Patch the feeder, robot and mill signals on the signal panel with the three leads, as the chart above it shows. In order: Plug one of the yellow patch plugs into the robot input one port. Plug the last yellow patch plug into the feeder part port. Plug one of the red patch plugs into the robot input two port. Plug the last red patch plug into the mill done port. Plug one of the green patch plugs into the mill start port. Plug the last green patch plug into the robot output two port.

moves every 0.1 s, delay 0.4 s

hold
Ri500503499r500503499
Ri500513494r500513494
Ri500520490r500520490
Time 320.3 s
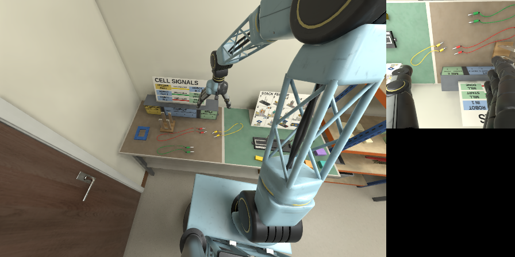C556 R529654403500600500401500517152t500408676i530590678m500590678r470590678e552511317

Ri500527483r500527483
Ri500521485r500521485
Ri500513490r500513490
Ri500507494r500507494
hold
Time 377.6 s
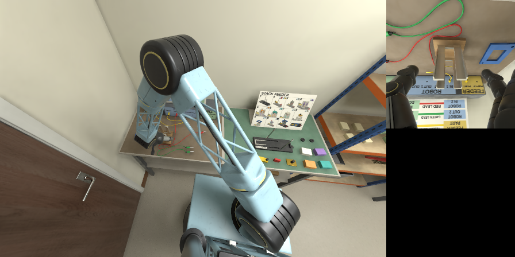C556 R439715376502585552401496510133t500420676i530625657m500577679r470624657e487547334

R501514500
R501505500
hold
R500499500500500500500
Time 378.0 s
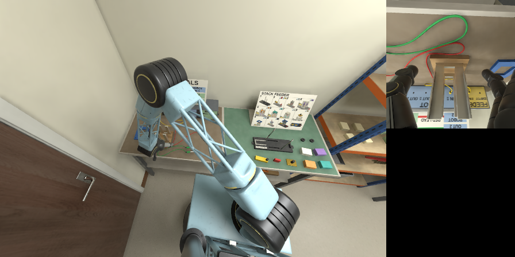C556 R439732375503584554401497511135t500420676i530625657m500577679r470624657e476564338

hold
R500500500
R500504502
R500510506
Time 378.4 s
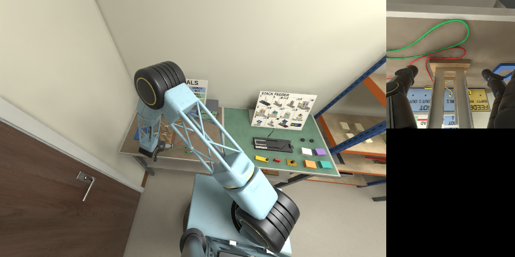C556 R439735375503584554401496511135t500419676i530625657m500577679r470624657e475567339

R500515510
R501517511
R502515511
R501512512
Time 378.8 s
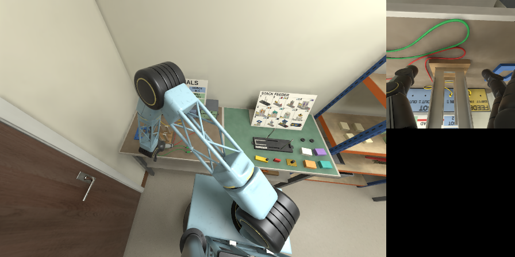C556 R439736376503584554401497511135t500419676i530625657m500577679r470624657e475568339

R502509511
R502506509
R501502505
Rt500501500
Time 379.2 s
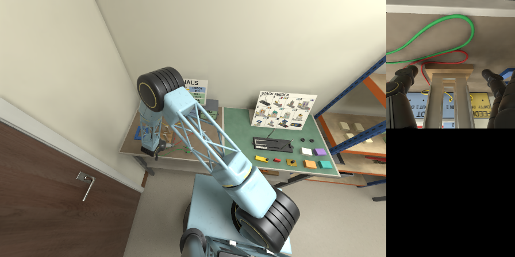C556 R439742380503584554401497511135t500419676i530625657m500577679r470624657e474574342

R500501500
Rt500502500
Rt500505500m500497500
Rt500508500m500494500
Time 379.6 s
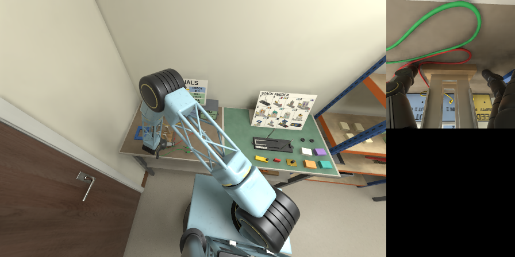C556 R439744384504584554401497511135t500419676i530625657m500577679r470624657e474576344

Rt500512500m500491499
Rt500511500m500490499
Rt500509501m500489500
Rt500508500m500495500
Rt500508500m500494500
Rt500509500m500499500
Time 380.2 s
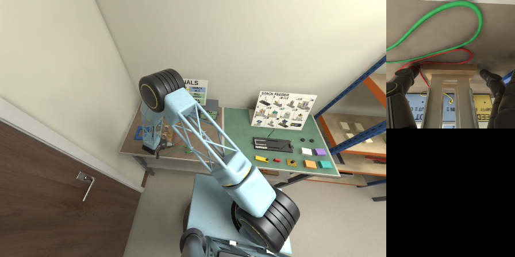C556 R439744384504584554401498511124t500424675i530625657m500571678r470624657e474577344

Rt500499501m500496501
Rt500503501i500498502m500490501r500497503
Rt500507501i500494505m500483500r500494505
Rt500510501i500491508m500481500r500493506
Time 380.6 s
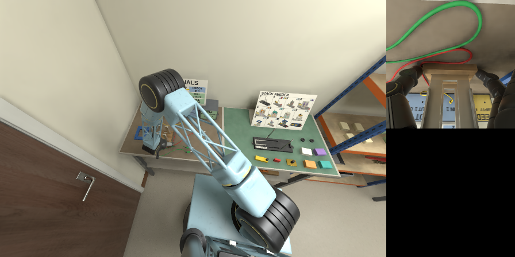C556 R439744384504584554401498511109t500431676i530625657m500563678r470624657e474577344

R501501504t500511501i500492506m500482499r500492506
R501500509i500492506m500482499r500492506
R501500518t500512501i500492506m500482499r500492506
R500500525i500492505m500482499r500492505
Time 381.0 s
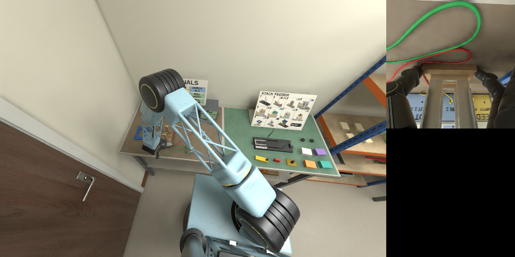C556 R439744384504584554401497511106t500432676i530622659m500561678r470622659e474577344

R502500531i500492505r500492505
R504499535t500513500m500481499r500492505
R506499534i500493504r500492505
R505500531i500493504r500493504
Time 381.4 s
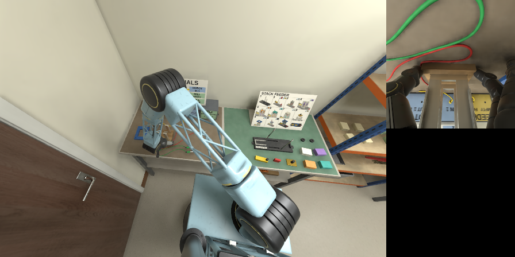C556 R439744387504584554401497511105t500431676i530612667m500559678r470612667e475577345

R503500523
R501500517t500513501
R501500510t500510501i500498501m500486500r500503498
R501500504t500499502i500506496m500501502r500514491
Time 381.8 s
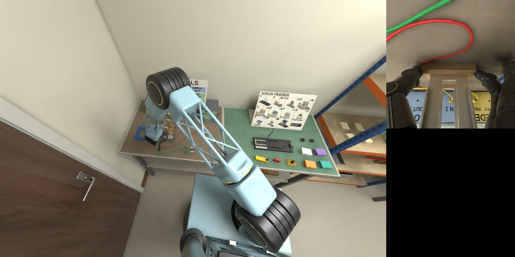C556 R440744400503584554401497511104t500432676i530607671m500559678r470602673e478578349

Rt500491501i500514490m500515500r500520487
Rt500490500i500514490m500518499r500519487
Rt500488499i500514489m500516498r500513490
Rt500490498m500507499r500508494
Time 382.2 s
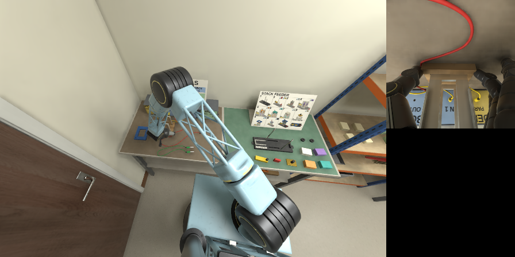C556 R441744407503585553401496511105t500432675i530605671m500559678r470599675e480579351

Rt500491498
Rt500493498
hold
Rt500496499
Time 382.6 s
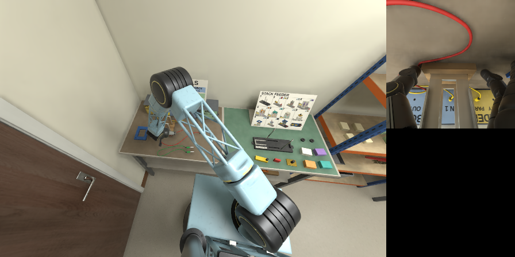C556 R441744407503584554401497511129t500424676i530620661m500577678r470620660e480579351

Rt500498500
Rt500503501
Rt500505501
Rt500504501
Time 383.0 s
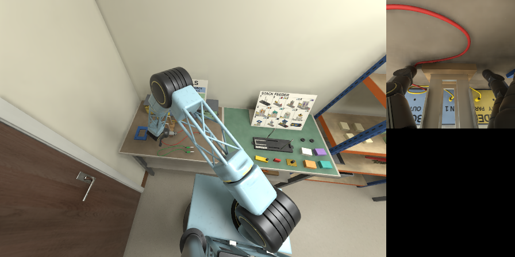C556 R441744407503584554401497511139t500417675i530625657m500579678r470625657e480580351

Rt500503501
hold
R500497497t500503500m500497500
R499490489t500506500m500493500
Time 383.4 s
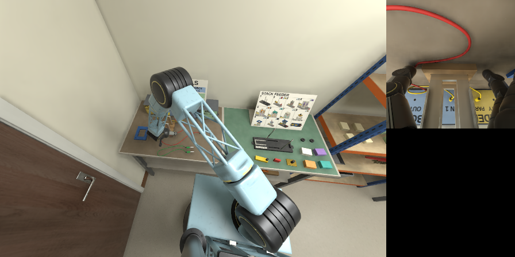C556 R441744407503584554401497511138t500417675i530625657m500579678r470625657e480580351

R498483482497500501500t500508500m500490500
R498480480492500501500t500510500m500490500
R499481482487500501500t500509500m500489500
R500484486484500501500t500507500m500489500
R500485490483499502500t500506500m500489500
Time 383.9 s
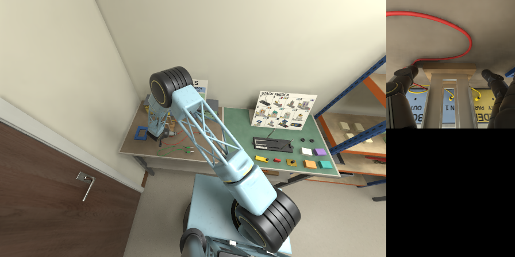C556 R441743405503584554401497511131t500421676i530625657m500575678r470625657e480578350

R499486492482499503500t500507500m500489500
R500485493481500503500t500508500m500489500e552501531
R503481493480502503500t500509500m500489496e551501528
R506474492481503503500t500509500m500489491e549496521
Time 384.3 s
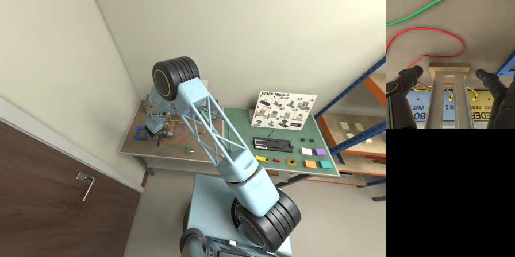C556 R440735398502591541401497511107t500431676i530625657m500562678r470625657e487568350

R515464496485506503500t500509500m500489487e548487513
R525457501490509502500t500509500m500490487
R533457508494512501500t500509497m500490491
R539462510497514500500t500510492m500490496
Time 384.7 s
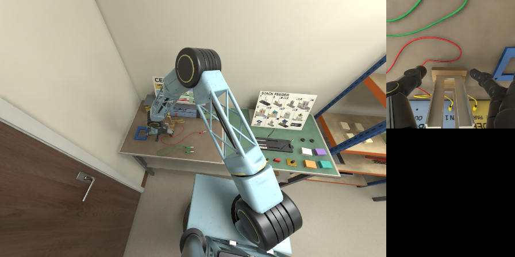C556 R440729394499599517401497512085t500439676i530625657m500548677r470625657e505566360

R544471511499516500500t500511487m500490499
R548479511500517500500t500511485m500495500
R551486511501518499500t500510489m500495500
R551491511501518499500t500508495
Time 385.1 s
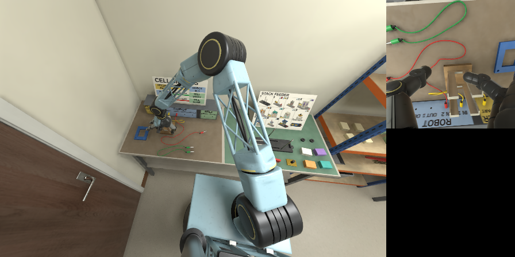C556 R449713394497600503403496524060t500449675i530625657m500533661r470625657e522557362

R551496511501518499500t500507499m500497500
R550502512500518499500t500506501e519492496
R549511512500518498500t500505501e514500502
R545521511501517498500t500501500
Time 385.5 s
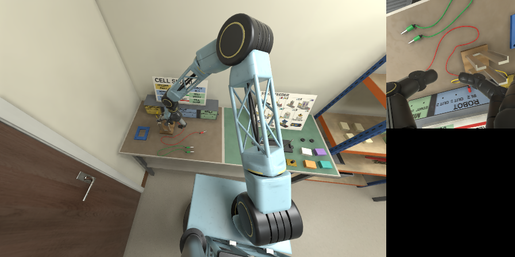C556 R468703398497600504412496547036t500465659i530625657m500524660r470625657e534546356

R539531509501515499500t500502499i500498502m500496498r500498502
R534539507501513499500t500501500i500499500m500500499r500500499
R531544507500511499500t500504500i500500499m500501500
R527545507501509499500t500502500i500499500m500498500r500499500
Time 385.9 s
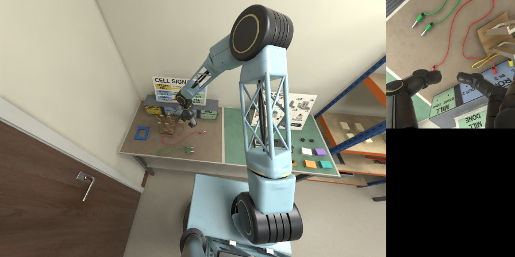C556 R489704403500600506427496568026t500472658i530625657m500522660r470625657e541542355

R525543506501508499500i500502499m500501501r500503497
R523541503501507499500t500501500i500501500
R517533503501506499500r500505496
R511523503501504500500t500501500r500505496
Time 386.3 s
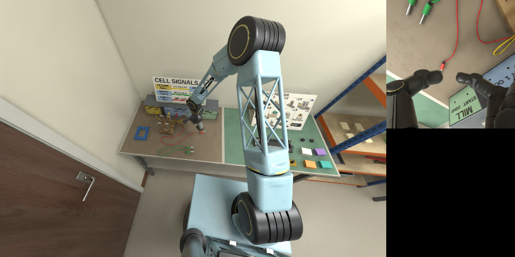C556 R504719407502600506442497581024t500474658i530623658m500521659r470622660e541550361

R504511502r500505496
hold
hold
hold
